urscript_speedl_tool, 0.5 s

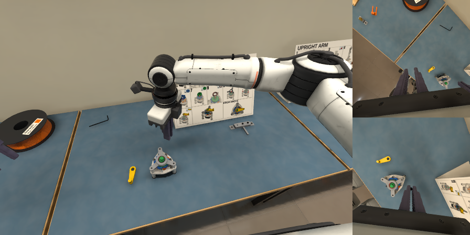R -30 445 315, 0 100 0, 42 -1 91, 7. L -346 271 132, 0 100 0, 45 0 89, 21. Base. Head -9 48. Camera 575, 0 74 67, 100 0 0

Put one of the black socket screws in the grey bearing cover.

speedl(in_tool([0.028, -0.063, 0.028, 0.01, -0.01, -0.25]), a=5) # right
rq_move(247) # right
speedl(in_tool([0.000, 0.000, 0.000, 0.00, 0.00, 0.00]), a=5) # left
rq_move(213) # left
set_base([0.000, 0.000, 0.000])
set_head([0.00, 0.00])
